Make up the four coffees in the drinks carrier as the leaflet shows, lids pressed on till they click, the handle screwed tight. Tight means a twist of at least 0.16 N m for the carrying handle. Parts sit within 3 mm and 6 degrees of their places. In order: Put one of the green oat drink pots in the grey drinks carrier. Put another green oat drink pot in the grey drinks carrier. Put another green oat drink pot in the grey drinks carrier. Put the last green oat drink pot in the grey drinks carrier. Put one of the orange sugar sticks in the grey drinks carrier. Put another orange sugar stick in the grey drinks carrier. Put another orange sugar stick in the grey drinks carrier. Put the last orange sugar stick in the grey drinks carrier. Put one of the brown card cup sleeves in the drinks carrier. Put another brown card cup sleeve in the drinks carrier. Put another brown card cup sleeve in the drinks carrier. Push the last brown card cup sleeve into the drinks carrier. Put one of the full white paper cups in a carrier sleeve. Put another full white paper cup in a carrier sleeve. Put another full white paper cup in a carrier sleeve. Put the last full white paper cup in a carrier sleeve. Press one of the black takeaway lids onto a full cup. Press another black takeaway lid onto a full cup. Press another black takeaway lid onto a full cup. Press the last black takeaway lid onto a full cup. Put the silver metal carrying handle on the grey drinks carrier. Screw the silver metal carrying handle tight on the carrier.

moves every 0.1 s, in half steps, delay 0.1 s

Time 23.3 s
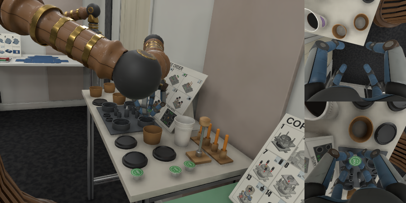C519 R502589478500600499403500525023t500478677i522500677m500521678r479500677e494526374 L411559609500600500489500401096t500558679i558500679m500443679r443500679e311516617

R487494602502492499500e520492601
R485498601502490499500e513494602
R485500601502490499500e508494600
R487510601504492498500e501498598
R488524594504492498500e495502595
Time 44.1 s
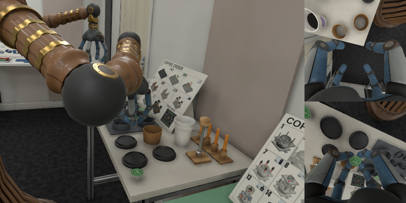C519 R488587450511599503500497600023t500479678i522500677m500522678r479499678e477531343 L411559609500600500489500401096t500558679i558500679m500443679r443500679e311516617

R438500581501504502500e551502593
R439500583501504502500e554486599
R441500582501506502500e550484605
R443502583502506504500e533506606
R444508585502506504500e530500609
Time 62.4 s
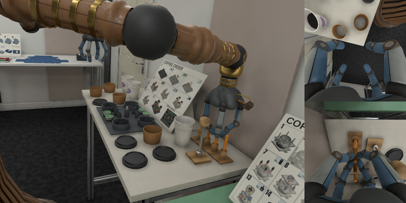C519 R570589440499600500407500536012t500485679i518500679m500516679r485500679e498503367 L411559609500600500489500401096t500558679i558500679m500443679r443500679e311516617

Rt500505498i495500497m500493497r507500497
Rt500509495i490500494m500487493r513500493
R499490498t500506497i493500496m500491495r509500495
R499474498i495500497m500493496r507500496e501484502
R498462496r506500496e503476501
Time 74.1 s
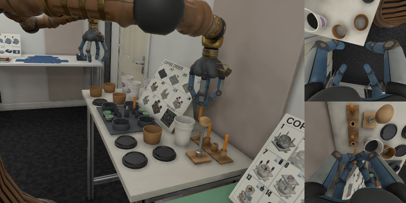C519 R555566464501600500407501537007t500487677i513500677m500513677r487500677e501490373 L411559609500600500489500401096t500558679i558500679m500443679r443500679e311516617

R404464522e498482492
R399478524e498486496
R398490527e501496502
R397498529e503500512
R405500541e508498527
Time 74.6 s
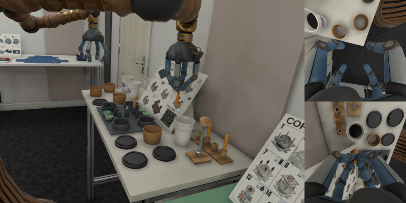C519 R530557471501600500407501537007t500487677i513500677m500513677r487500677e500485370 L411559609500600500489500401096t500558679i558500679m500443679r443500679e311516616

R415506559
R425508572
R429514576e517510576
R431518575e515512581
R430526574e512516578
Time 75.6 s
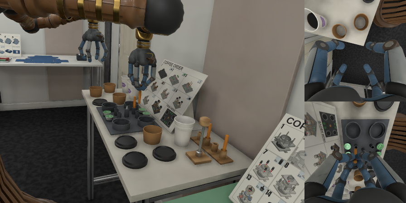C519 R492572505500600499407501537007t500487677i513500677m500513677r487500677e505494401 L411559609500600500489500401096t500558679i558500679m500443679r443500679e311516617

Re499508503
R499500498
R499498498
hold
R501502497
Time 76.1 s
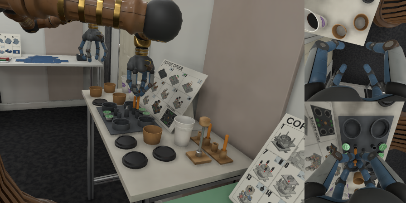C519 R491578506500600500407500536007t500487677i513500677m500513677r487500677e505497402 L411559609500600500489500401096t500558679i558500679m500443679r443500679e311516616

R501506497
R500512496
R498518496
R498526496
R499532498
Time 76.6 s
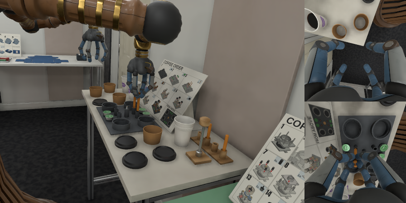C519 R491581505500600500407500537007t500487677i513500677m500513677r487500677e504499402 L411559609500600500489500401096t500558679i558500679m500443679r443500679e311516616

R499530498
R498524496e499510507
R498516496
R499506498i487499492r515501491
R499500498
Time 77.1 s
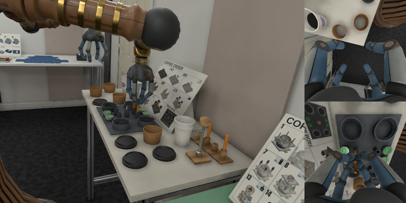C519 R491588505500600500407500536007t500487677i513500677m500513677r487500677e504502403 L411559609500600500489500401096t500558679i558500679m500443679r443500679e311516617

hold
hold
Rt500508496i489499494m500488493r513501493
R498500496t500503498i495500497m500495497r505500497
R498502496t500499500i501500500m500501500r499500500
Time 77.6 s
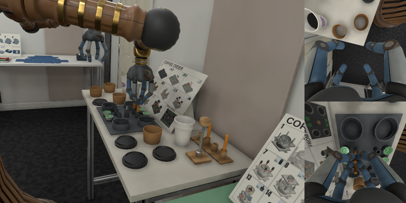C519 R491589506500600500407500536007t500487677i513500677m500513677r487500677e504503403 L411559609500600500489500401096t500558679i558500679m500443679r443500679e311516617

Ri501500500m500501500
Rt500498500i502500500m500502500r499500500
Rt500498500i502500500m500502500r498500500
Rt500496500i504500500m500504500r496500500
Rr496500500
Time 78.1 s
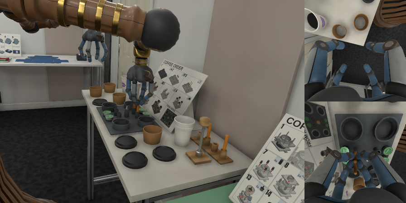C519 R491589505500600500407500536013t500483677i516500677m500516677r484500678e504503403 L411559609500600500489500401096t500558679i558500679m500443679r443500679e311516617

Rt500496501i504500501m500504501r495500501
R499488498t500495501i506500501m500506501r494500501
R499458498t500495501i505500501m500505501r495500501
R507434486i504500501m500504501
R526430462500506500500e503460463
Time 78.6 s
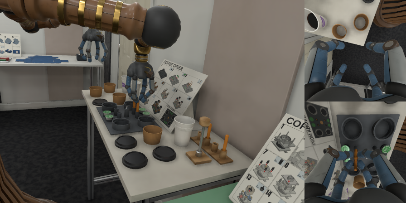C519 R491583505500600500407500536027t500476679i523500678m500523678r477500679e504501403 L411559609500600500489500401096t500558679i558500679m500443679r443500679e311516617

R546442437501514502500r499500500e499464441
R559462422501516502500e495480426
R565482415501516502500e490490421
R568490414500516500500e487490424
R570492417498516501500
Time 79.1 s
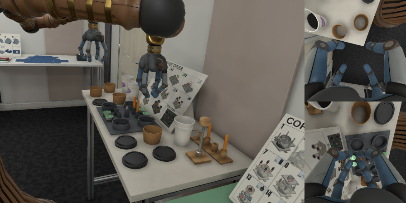C519 R506572487500600501412499548029t500476679i524500679m500524679r476500679e503493384 L411559609500600500489500401096t500558679i558500679m500443679r443500679e311516617

R573494425498516501500
R579494429500516500500
R585494430499516498500e488490459
R587494436499516498500
R591494445499516498500
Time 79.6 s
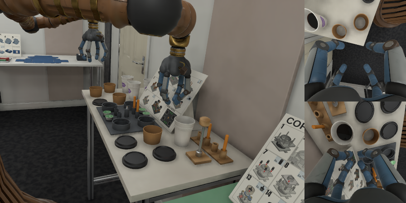C519 R529571467500600500421499561029t500476679i524500679m500524679r476500679e499492368 L411559609500600500489500401096t500558679i558500679m500443679r443500679e311516617

R594494450500516500500
R596496454500516500500e505494511
R597502458499516498500
R596512460498516496500
R581528465499516498500
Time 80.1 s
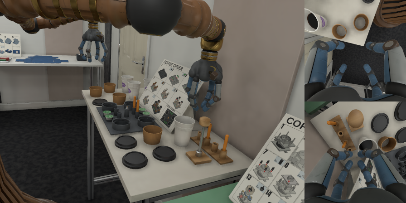C519 R556570455499600501431499572029t500476679i524500679m500524679r476500679e499492366 L411558609500600500489500401096t500558679i558500679m500443679r443500679e311517617

R549546478499512498500
R522546490498506496500e501522517
R505526496500502496500
hold
hold
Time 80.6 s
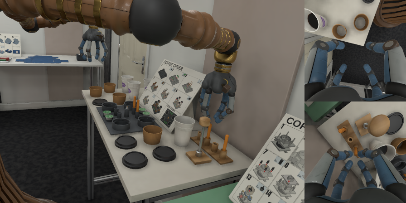C519 R566580451499600500437499578029t500476679i524500679m500524679r475500679e500496370 L411559609500600500489500401096t500558679i558500679m500443679r443500679e310515616

hold
hold
hold
R500498500
hold
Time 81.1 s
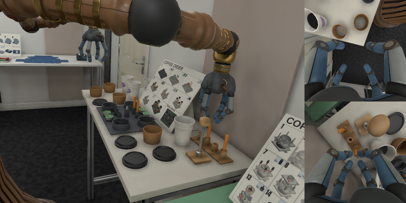C519 R566580451500600500437500577029t500476679i524500679m500524679r475500679e500497370 L411559609500600500489500401096t500558679i558500679m500443679r443500679e310516616

R497498499
hold
hold
R497510497500502500500
R493524499
R495534498
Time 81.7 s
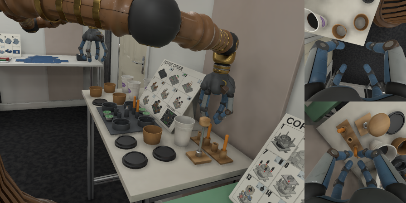C519 R565581451500600500437500578029t500476679i524500679m500524679r475500679e500497370 L411559609500600500489500401096t500558679i558500679m500443679r443500679e310516616

R497536499
R499532498
R497522497e506508513
R497510497
hold
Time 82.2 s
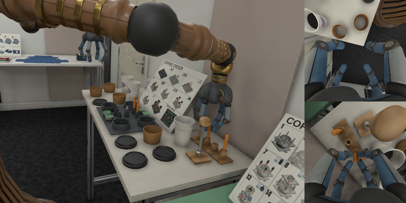C519 R565590451499600500437500578029t500476679i524500679m500524679r475500679e499502371 L411559609500600500489500401096t500558679i558500679m500443679r443500679e311516616

hold
hold
R499500498t500502500i498500500m500498500r502500500
Rt500508500i492500500m500492500r508500500
Rt500503499i498500499m500499499r502500499
Rt500505497i492500496m500492496r508500496
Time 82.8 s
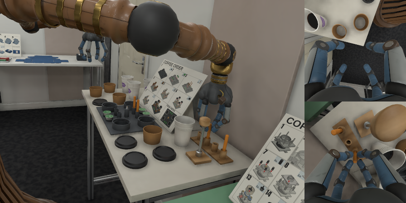C519 R565590451500600500437500578021t500480679i521500679m500520679r479500679e499502371 L411559609500600500489500401096t500558679i558500679m500443679r443500679e311516617

Rt500503500i496500500m500496500r504500500
Rt500502502i498500502m500498502r502500502
Rt500501502i499500502m500499502r501500502
Rt500501500i499500500m500499500r501500500
Rt500506496i491500495m500491495r509500495
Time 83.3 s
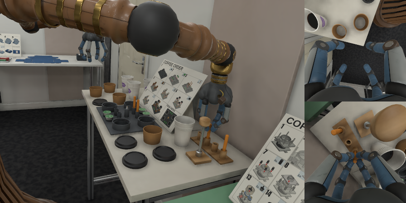C519 R565589451500600500437500578014t500483679i517500679m500517679r483500679e499502371 L411559609500600500489500401096t500558679i558500679m500443679r443500679e311516617

Rt500503500i497500500m500498500r502500500
Rt500502499i496500498m500496498r504500498
Rt500506497i490500495m500491495r510500495
R498496496t500510494i485500491m500485491r516500491
R498484496t500509495i487500492m500487492r514500492
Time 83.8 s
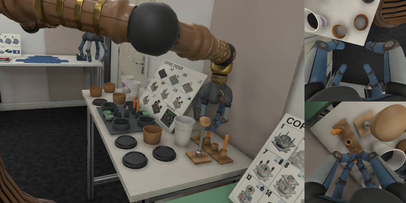C519 R565589451500600500437500578008t500486678i513500678m500513677r486500678e499502371 L411559609500600500489500401096t500558679i558500679m500443679r443500679e311516617

R499472498t500508495r513500492
R499464498m500488493
R497458499
R496442500i486500492m500487493r513500492
R490424502e503460501
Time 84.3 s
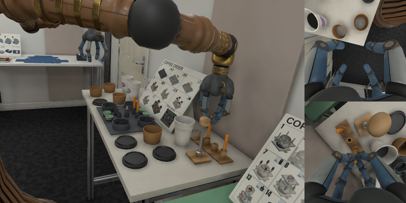C519 R565580451500600500437500578007t500487677i513500677m500513677r487500677e499498370 L411559609500600500489500401096t500558679i558500679m500443679r443500679e311516617

R476412509t500509495i485500491m500486492r514500491e502452499
R459414516e502454499
R441428525e501464497
R425444534e501472502
R415462539499500503500e502480504
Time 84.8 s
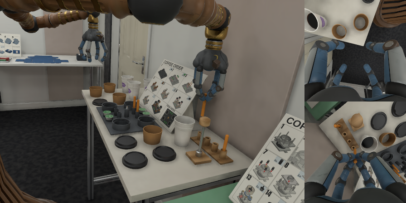C519 R554559456501600500437500578007t500487677i513500677m500513677r487500677e499486367 L411559609500600500489500401096t500558679i558500679m500443679r443500679e310515616

R409478542e502490508 Le510500502
R407494542e504496514
R406506541
R407506542
R405512543
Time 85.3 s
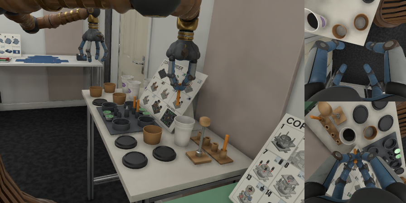C519 R530556468501600500438501578007t500487677i513500677m500513677r487500677e499483367 L411558609500600500489500401096t500558679i558500679m500443679r443500679e311517617

R405516543e510506531
R407518542
R408518540
R406516541
R409518542e513514547
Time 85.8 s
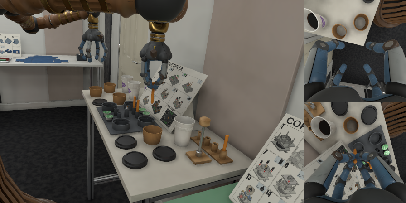C519 R504560480500600500438501578007t500487677i513500677m500513677r487500677e501485375 L411559609500600500489500401096t500558679i558500679m500443679r443500679e311517617

R409518542e512510554
R408520540e511512557
R408526540e510522559 Le505502502
R416534538e507530563
R426546531e504534557
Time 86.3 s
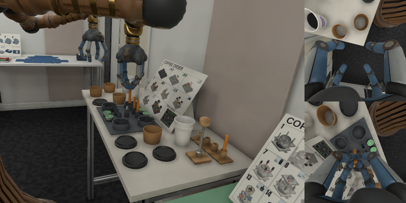C519 R479567492500600499438500578007t500487677i513500677m500513677r487500677e504488390 L411558609500600500489500401096t500558679i558500679m500443679r443500679e311516617

R451552518e501536537
R477548506e499532518
R493528499
R498508496
hold
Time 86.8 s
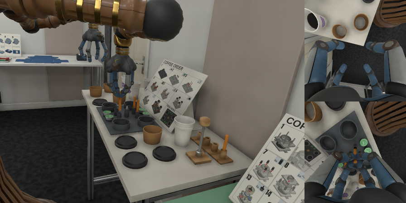C519 R470578496500600499438500578007t500487677i513500677m500513677r487500677e505496399 L411559609500600500489500401096t500558679i558500679m500443679r443500679e311516617

hold
R498504496
R498510495502500499500
R498518495
R498524496
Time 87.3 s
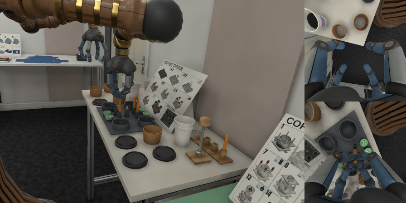C519 R470580496500600500437500578007t500487677i513500677m500513677r487500677e504497398 L411559609500600500489500401096t500558679i558500679m500443679r443500679e311516617

R498528496
R499530498
R499530498
R498524496
Ri485501491m499486492r514500493
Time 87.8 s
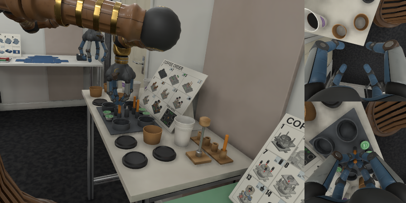C519 R470588496500600500437500578007t500487677i513500677m500513677r487500677e504502398 L411559609500600500489500401096t500558679i558500679m500443679r443500679e311516617

R498502496
hold
hold
hold
Ri486501492m499487493r513500492
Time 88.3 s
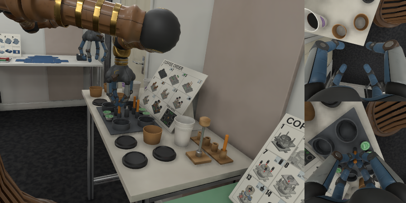C519 R469589496500600500437500578007t500487677i513500677m500513677r487500678e504503398 L411559609500600500489500401096t500558679i558500679m500443679r443500679e311516617

hold
R500498496
hold
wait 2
R499500498t500504498i493501497m499494497r506500497
Rt500499500i499500500m500499500r501500500
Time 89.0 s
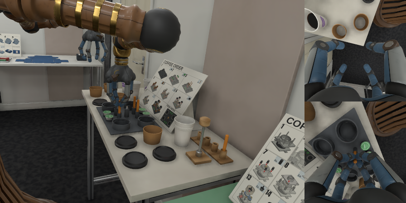C519 R470589496500600500437500578007t500487677i513500678m500513677r487500678e504503398 L411559609500600500489500401096t500558679i558500679m500443679r443500679e311516617

R498502496i501500500m500501500r499500500e501492506
Rt500499499i501500499m500502499r499500499e501492506
Rt500498499i502500499m500502499r498500499
Rt500497500i503500500m500503500r497500500
Rt500494501i507500501m500506501r493500501
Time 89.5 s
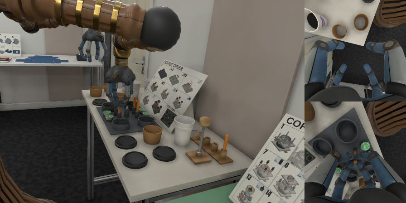C519 R470589496500600500437500578012t500484677i515500677m500515677r484499678e504502398 L411559609500600500489500401096t500558679i558500679m500443679r443500679e311516617

Rm500506501
R499494498
R499466498t500496501i504500501m500505501r496500501
R504438494
R526426479i503500500
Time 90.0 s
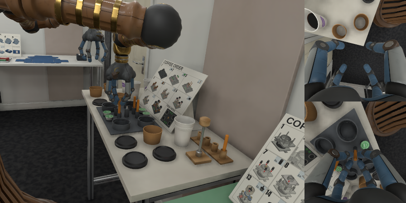C519 R470584496500600500438500578027t500477679i523500679m500523679r477499679e504501398 L411559609500600500489500401096t500558679i558500679m500443679r443500679e311516617

R551430463500498500500
R573446449
R583464442498498501500e492468433
R589476440498496501500e488476431
R592482441500496500500e486484436
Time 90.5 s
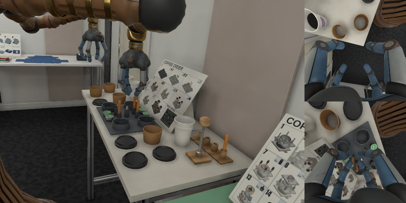C519 R488570484500600500436500577030t500475679i525500679m500525679r475499679e503490383 L411559609500600500489500401096t500558679i558500679m500443679r443500679e311516617

R589484440e486484440
R589484440499498498500
R589480440499496498500
R589482440
R591482439499498498500e488490468
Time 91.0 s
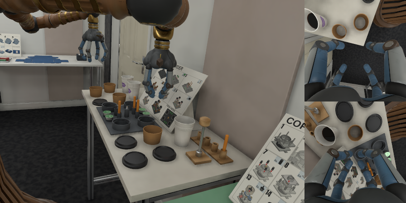C519 R513565468499600500434499575030t500475679i525500679m500525679r475499679e499487366 L411559609500600500489500401096t500558679i558500679m500443679r443500679e311516617

R591484439499498498500e489488470
R589484440499496498500e490490478
R588484438e493492484
R589486440499498498500e495498489
R590486441501498497500e497496493
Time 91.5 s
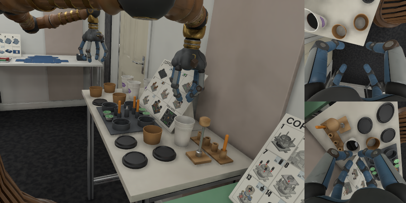C519 R539561452499600500432500573030t500475679i525500679m500525679r475499679e495485357 L411558609500600500489500401096t500558679i558500679m500443679r443500679e311516617

R589498440499498498500e500506500
R589504440499498498500e503504507
R588516442499496498500
R584528444
R572550452499498498500
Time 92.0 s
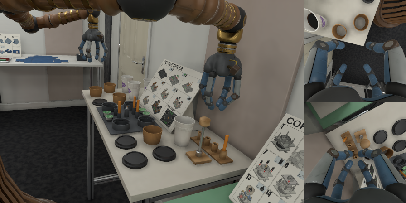C519 R564562436499600500429499571030t500475679i525500679m500525679r475499679e495485357 L411558609500600500489500401096t500558679i558500679m500443679r443500679e311516617

R559568460498498496500e508538523
R533572476500498496500e509536520
R511564491e503534512
R501538497
R497510499
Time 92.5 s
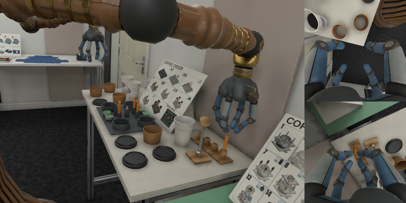C519 R575579429499600500428499570030t500475679i525500679m500525679r475499679e496495361 L411558609500600500489500401096t500558679i558500679m500443679r443500679e311516616

R496500500499500498500
hold
hold
hold
hold
R498498501
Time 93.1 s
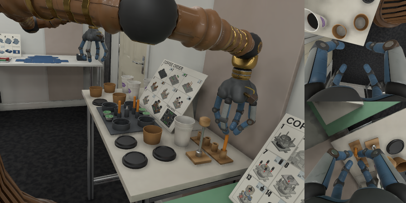C519 R575579429500600500428500570030t500475679i525500679m500525679r475499679e496495361 L411559609500600500489500401096t500558679i558500679m500443679r443500679e311516616

hold
hold
hold
R496510500
R496524500500498500500
R497532499
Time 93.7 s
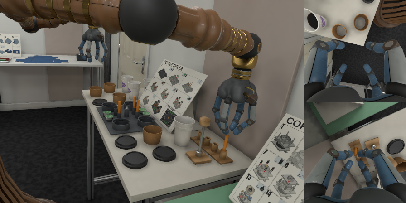C519 R575580429500600500428500570030t500475679i525500679m500525679r475499679e496496361 L411558609500600500489500401096t500558679i558500679m500443679r443500679e311516616

R499534498
R497530499
R497524499
R497510499
R497502499
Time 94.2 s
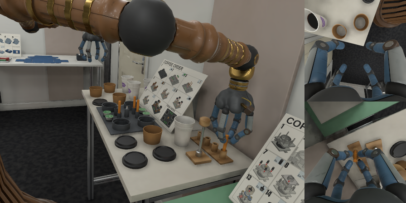C519 R575589429500600500428500569030t500475679i525500679m500525679r475499679e496501362 L411558609500600500489500401096t500558679i558500679m500443679r443500679e311516616

hold
hold
Rt500506500i495500500m500494500r506501500
Rt500511500i489500500m500489500
Rt500506500m500494500r506500500
Rt500505499i494500499m500494499r507500499
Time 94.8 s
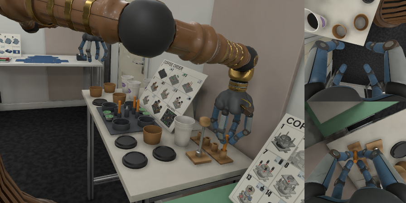C519 R575590430500600500428500569020t500481679i521500679m500520680r479500680e496502362 L411558609500600500489500401096t500558679i558500679m500443679r443500679e311516616

Rt500503499i497500498m500496498r505500498
Rt500506497i493500496m500491495r508500495
Rt500501500i499500500m500498499r502500499
Rt500504498i494500497m500493497r507500497
Rt500507496i489500494m500488494r512500494
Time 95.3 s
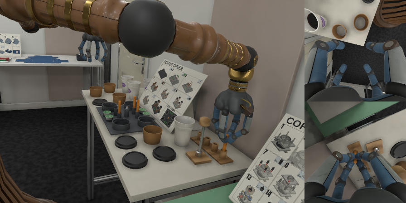C519 R575590430500600500428500569009t500486679i514500678m500514678r485500678e496501362 L411558609500600500489500401096t500558679i558500679m500443679r443500679e311516616

Rt500509494i487500492m500486492r514500492
R499490498t500508495i488501493m500488493r512500493
R499476498t500507496i489501494m500489494r511500494e505484506
R497464499r512500494e503478503
R497458499t500508496i488500494m500488493e503478503
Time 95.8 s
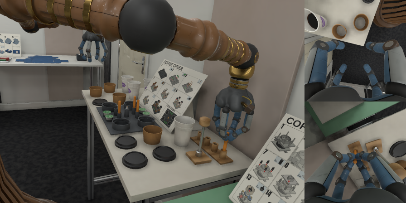C519 R575586430500600500428500569007t500487678i513500677m500513678r486500678e496500362 L411559609500600500489500401096t500558679i558500679m500443679r443500679e311516616

R494448501r512500493e503474501
R489428505500498500500e502466499
R474418516501496502500t500507496i489501494m500489494r511500494e502460499
R454420530501494502500e501458497
R436434542500492500500i491501495m500491495r509500495
